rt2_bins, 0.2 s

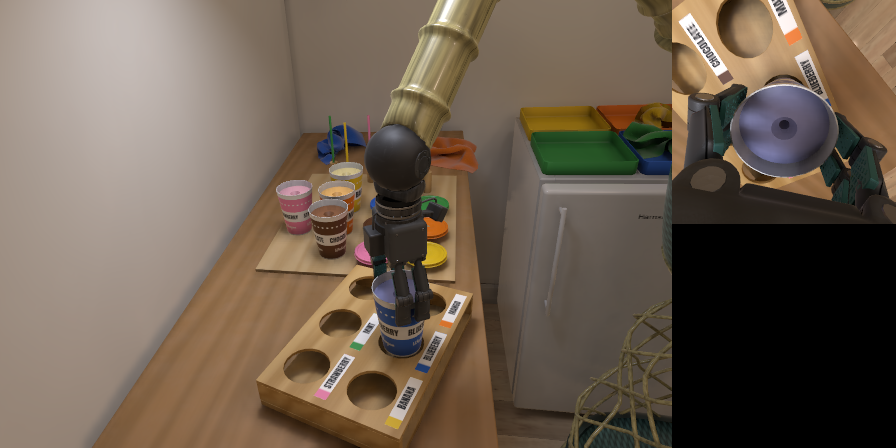R 632 240 952, 0 0 -100, -47 88 0, 84. Camera 555 854 1438, 23 -84 -49, -97 -22 -8

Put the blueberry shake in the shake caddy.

0 128 128 116 128 128 128 73
